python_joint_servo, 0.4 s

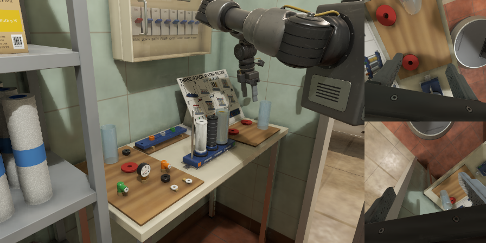R joints 139 24 -85 138 -66 47 -142, 291 -125 423, 0 0 -100, 0 100 0, 110. L joints 104 14 -113 91 -59 17 -101, 552 69 189, -1 -21 -98, -100 2 1, 76. Torso joints 756. Base. Camera -445 726 481, 89 -30 -34, -31 -95 1
right.servo_j([2.423, 0.411, -1.476, 2.415, -1.156, 0.815, -2.486])
right.gripper.move(0.110)
left.servo_j([1.821, 0.246, -1.965, 1.590, -1.026, 0.288, -1.771])
left.gripper.move(0.076)
torso.move(0.756)
base.move(0.000, 0.000, 0.000)

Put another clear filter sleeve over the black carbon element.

right.servo_j([2.423, 0.412, -1.476, 2.416, -1.156, 0.815, -2.486])
left.servo_j([1.739, 0.049, -1.954, 1.249, -0.949, 0.375, -1.852])
